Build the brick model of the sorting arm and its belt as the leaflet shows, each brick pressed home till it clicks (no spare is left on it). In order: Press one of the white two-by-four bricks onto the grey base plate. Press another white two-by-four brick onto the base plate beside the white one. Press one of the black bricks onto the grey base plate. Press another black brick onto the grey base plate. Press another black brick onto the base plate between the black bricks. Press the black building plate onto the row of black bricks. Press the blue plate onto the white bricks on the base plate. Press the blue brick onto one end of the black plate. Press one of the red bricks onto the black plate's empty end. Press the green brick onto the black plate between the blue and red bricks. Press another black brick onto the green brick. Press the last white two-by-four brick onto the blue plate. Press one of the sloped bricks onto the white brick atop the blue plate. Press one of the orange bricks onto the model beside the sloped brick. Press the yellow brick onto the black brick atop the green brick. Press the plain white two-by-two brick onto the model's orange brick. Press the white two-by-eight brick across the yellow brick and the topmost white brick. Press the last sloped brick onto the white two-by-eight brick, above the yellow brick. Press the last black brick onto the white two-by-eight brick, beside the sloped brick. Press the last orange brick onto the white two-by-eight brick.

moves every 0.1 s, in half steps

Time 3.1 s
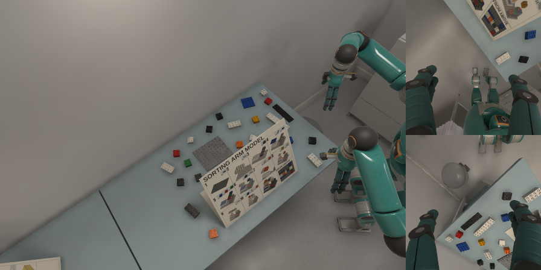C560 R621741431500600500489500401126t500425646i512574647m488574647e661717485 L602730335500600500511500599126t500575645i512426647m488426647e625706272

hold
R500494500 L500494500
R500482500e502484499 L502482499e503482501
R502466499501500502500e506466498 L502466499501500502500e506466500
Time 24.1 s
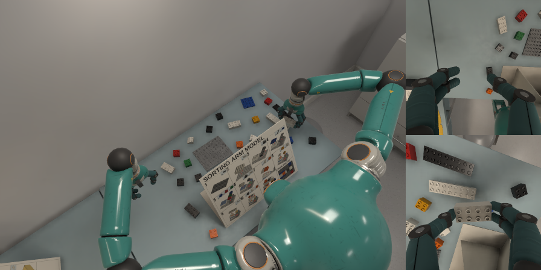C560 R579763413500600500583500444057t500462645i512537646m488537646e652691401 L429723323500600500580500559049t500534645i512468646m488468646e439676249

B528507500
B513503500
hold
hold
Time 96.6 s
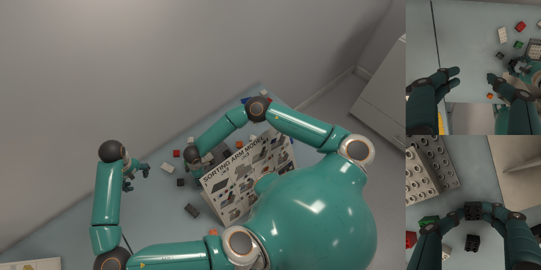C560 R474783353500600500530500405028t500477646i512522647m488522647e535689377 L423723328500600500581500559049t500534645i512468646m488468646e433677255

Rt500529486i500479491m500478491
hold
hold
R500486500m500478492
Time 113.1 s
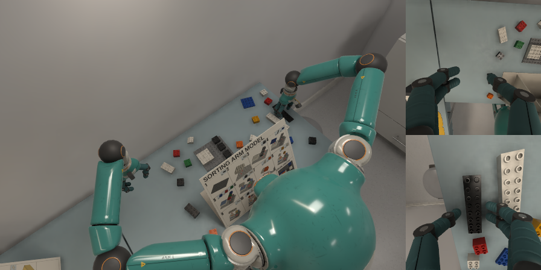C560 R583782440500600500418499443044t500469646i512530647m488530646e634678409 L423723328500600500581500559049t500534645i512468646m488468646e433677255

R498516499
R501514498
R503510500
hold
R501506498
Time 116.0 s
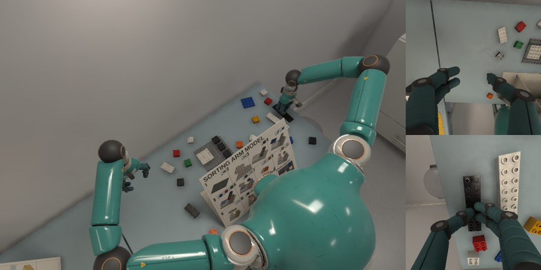C560 R583780440500600500418500443000t500494646i512509646m488511646e637680408 L423722328500600500581500559049t500534645i512468646m488468646e433677255

Rt500483500i500513500m500511500
Rt500478500i500519500m500518500
hold
hold
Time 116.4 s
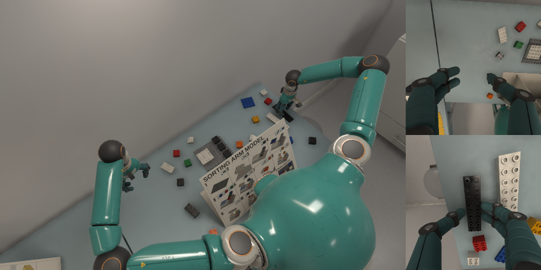C560 R583780440500600500418500443033t500474646i512524646m488524646e637680408 L423723328500600500581500559049t500534645i512468646m488468646e433677255

hold
R500502500
R500510500
R500518500
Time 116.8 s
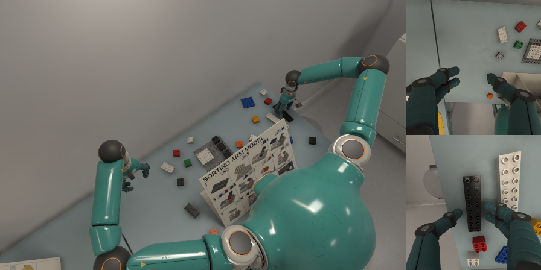C560 R583781440500600500418500443040t500471646i512528646m488528646e636680408 L423722328500600500581500559049t500534645i512468646m488468646e433677255

R500520500
R500518500
R500512500
R498508499
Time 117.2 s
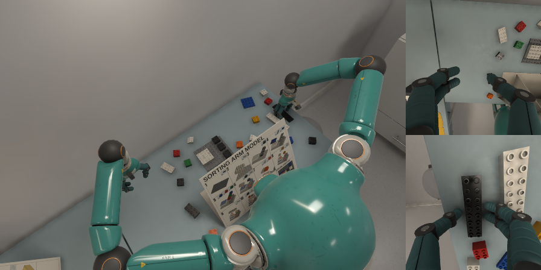C560 R583784440500600500418500443040t500471645i512528646m488528646e635681409 L423722328500600500581500559049t500534645i512468646m488468646e433677255

hold
hold
Rm500500501
Rt500504500i500497501m500497501
Rt500505500i500496500m500496500
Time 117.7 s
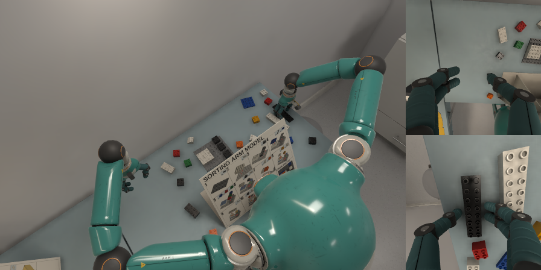C560 R583784440500600500418500443039t500471645i512527646m488528646e635681409 L423723328500600500581500559049t500534645i512468646m488468646e433677255

Rm500495500
Rt500505500i500495500m500495500
Rt500505500m500496500
Ri500496500m500496500
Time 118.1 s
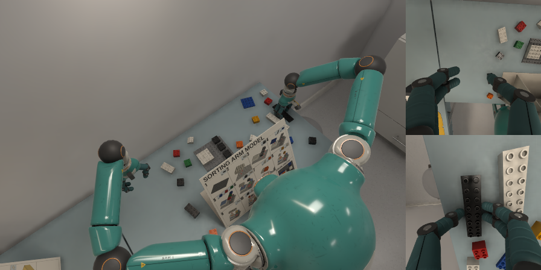C560 R583784440500600500418500443030t500475645i512522646m488523646e635681409 L423723328500600500581500559049t500534645i512468646m488468646e433677255

Rt500505500i500496500m500496500
Rt500502500i500496500m500496500
Ri500499500m500499500
R501508498t500505498i500498499m500498499
Rt500507498i500497499m500497499
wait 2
R501502498
R501500498
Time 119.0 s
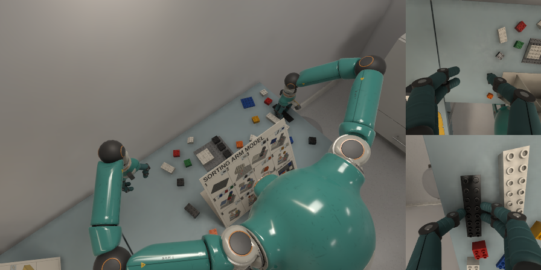C560 R583784440500600500418500443026t500478645i512520646m488521646e635682409 L423723328500600500581500559049t500534645i512468646m488468646e433677255

R500496500
R500492500
R498490499i500496499m500496499
R498490499t500503499i500497499m500497499
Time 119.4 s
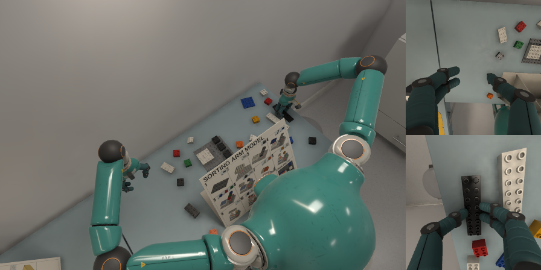C560 R583783440500600500418500443019t500482644i512518646m488518646e636681409 L423722328500600500581500559049t500534645i512468646m488468646e433677255

R500492500t500503499i500497499m500496499
R502492501t500500501i500499501m500499501
R500494500t500501502i500498502m500498502
R500496500m500498501
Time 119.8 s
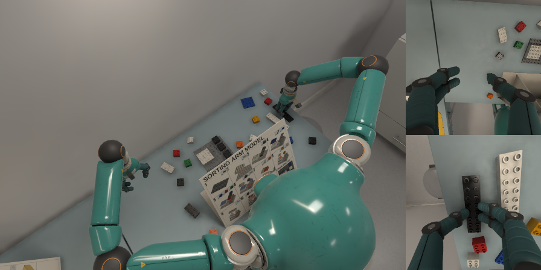C560 R583781440500600500418500443015t500484645i512516646m488516646e636680409 L423722328500600500581500559049t500534645i512468646m488468646e433677255

R500498500t500503501i500496500m500496500
Rt500504500i500494500m500495500
Rt500505500i500494500m500495500
R500500500t500505500i500495500m500495500
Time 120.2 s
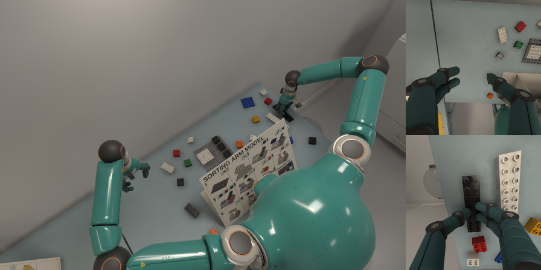C560 R583781440500600500418500443006t500487645i512511647m488511647e637680408 L423722328500600500581500559049t500534645i512468646m488468646e433677255

Rt500505500i500494500m500495500
Rt500505500i500494500m500495500
Rt500501500i500499500m500499500
Rt500504498i500496498m500496498
